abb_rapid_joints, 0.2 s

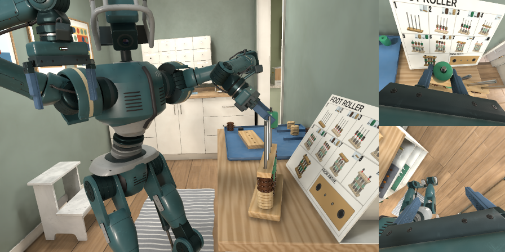R joints 17 119 19 123 -45 102 -141, 259 -326 345, 0 0 -100, 0 -100 0, 110. L joints 106 39 -100 121 -125 94 101, 506 173 221, 69 26 -68, 35 -94 0, 40. Torso joints 408. Base. Camera 841 -560 408, -66 71 -25, 74 67 -7
T_ROB_R: MoveAbsJ [16.7,119.1,19.2,123.2,-45.3,101.7,-141.3], vmax, fine, tool0;
T_ROB_R: g_MoveTo 110.0;
T_ROB_L: MoveAbsJ [105.9,39.5,-99.6,121.1,-125.2,93.9,101.5], vmax, fine, tool0;
T_ROB_L: g_MoveTo 40.5;
Set_torso [408.3];
Set_base [0.0,0.0,0.0];

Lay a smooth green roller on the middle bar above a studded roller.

T_ROB_R: MoveAbsJ [16.7,119.1,19.2,123.1,-45.3,101.7,-141.4], vmax, fine, tool0;
T_ROB_L: MoveAbsJ [103.3,39.6,-101.2,121.8,-128.6,93.0,103.3], vmax, fine, tool0;
T_ROB_L: g_MoveTo 30.5;
